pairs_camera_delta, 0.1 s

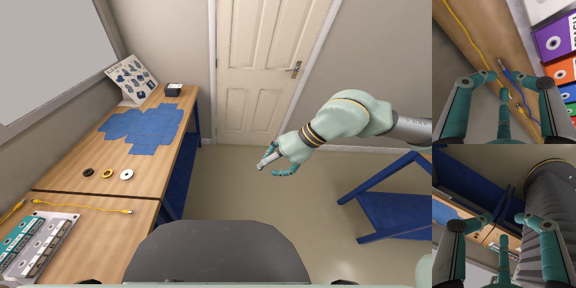R 169 69 469, -40 55 74, -10 77 -63, 45, tips 0 -31 146, 26 15 147, -27 15 147. L -821 468 336, -11 69 72, 99 11 4, 30, tips 0 23 147, 20 -11 147, -20 -11 147. Base. Head 0 46. Camera 624, 0 -69 -72

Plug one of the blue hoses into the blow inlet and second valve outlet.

R: position x=+0 y=+0 z=+0 grip=+1 thumb thumb_x=+0 thumb_y=+0 thumb_z=-1 index index_x=+1 index_y=+1 index_z=-1 middle middle_x=+0 middle_y=+0 middle_z=-1 | L: position x=-6 y=+19 z=+21 rotation rx=+0.2 ry=+0.5 rz=+0.6 grip=+1 thumb thumb_x=+0 thumb_y=+0 thumb_z=-1 index index_x=+0 index_y=+0 index_z=-1 middle middle_x=+0 middle_y=+0 middle_z=-1 | base forward=+0 left=+0 turn_left=+0.0
